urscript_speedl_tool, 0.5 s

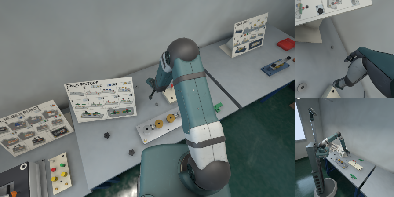R 41 815 601, 24 94 22, -60 -4 80, 49, tips 15 3 125, 15 91 126, 6 44 75. Base. Head 2 58. Camera 947, 0 85 53, 100 0 0

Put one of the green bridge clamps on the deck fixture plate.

speedl(in_tool([-0.130, 0.154, 0.130, -0.04, -0.29, -0.19]), a=5)
rq_move(124)
set_thumb([0.000, 0.000, 0.000])
set_index([0.000, 0.000, 0.000])
set_middle([0.000, 0.000, 0.000])
set_base([0.000, 0.000, 0.000])
set_head([0.00, 0.00])
